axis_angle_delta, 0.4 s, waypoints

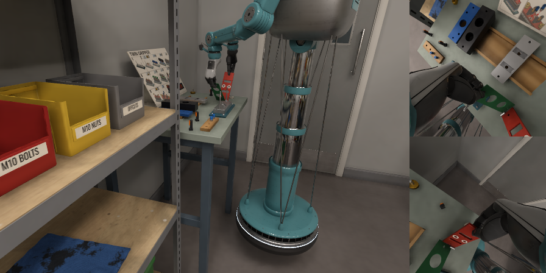R 410 -49 994, -10 43 -90, 14 -89 -44, 0, tips 11 41 123, 19 51 123, 7 53 125. L 380 154 966, 9 -62 -78, 16 -76 63, 0, tips 15 -42 123, 23 -50 125, 6 -51 124. Base. Camera -327 1280 1210, 52 -77 -37, -82 -57 3

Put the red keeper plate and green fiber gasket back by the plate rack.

right position: 0.0 -0.2 0.0; rotation: 0.99 0.15 0.05 0.1; thumb: 0.8 3.0 -1.5; index: 0.0 -1.4 -0.7; middle: -0.2 -1.7 -1.1
left position: 0.0 0.4 0.0; thumb: 0.4 -3.1 -1.7; index: -0.6 1.9 -1.0; middle: -0.1 1.3 -0.8
base: 0.0 0.0 0.0
